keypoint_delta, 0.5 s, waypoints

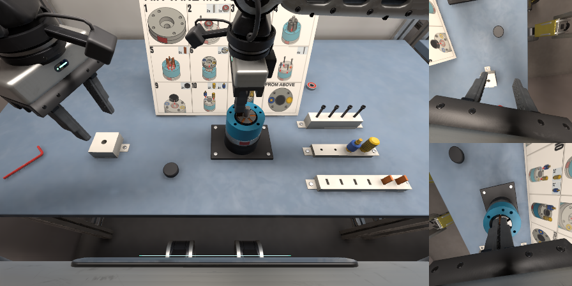R 53 293 284, 0 100 -1, -2 1 100, 3. L -199 244 203, 0 100 0, -36 0 -93, 50. Base. Head 0 57. Camera 437, 0 84 54, 100 0 0

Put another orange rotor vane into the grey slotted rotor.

R500512500499501506499501497 L500500500 B500500500 E500500
